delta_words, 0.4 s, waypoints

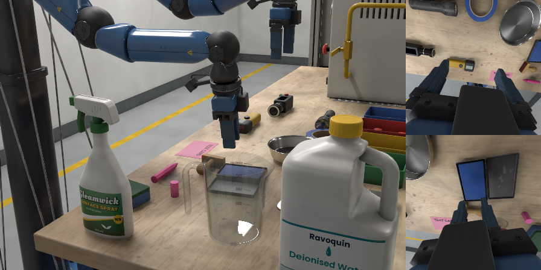R 59 391 1100, 9 99 15, -29 17 -94, 31. L 218 237 1389, 0 100 0, -46 0 -89, 94. Camera 490, -1 33 95, 100 2 0

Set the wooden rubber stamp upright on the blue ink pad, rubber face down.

R left 24 down 8 near 3 tipaway 11 cw 23 tipleft 7 open 16 L right 0
